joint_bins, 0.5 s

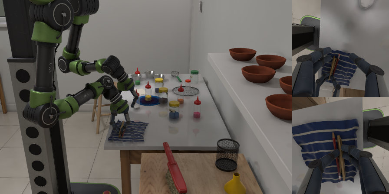R joints -58 -21 120 -36 -80 -121, 281 -29 29, 0 -4 -100, -100 4 -1, 2, tips 0 -9 146, 12 10 147, -12 11 147. L joints -35 -32 136 -27 -75 -136, 292 131 86, 0 0 -100, 99 16 0, 44, tips 0 31 145, 12 -30 146, -12 -30 146. Torso joints 618. Base. Camera 507 -1347 728, -7 93 -37, 100 7 -1

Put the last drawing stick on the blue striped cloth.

128 128 126 128 129 129 0 128 127 128 128 128 128 128 128 128 128 128 128 128 128 128 90 128 128 128 128 128 128 128 128 128 128 128 128 128
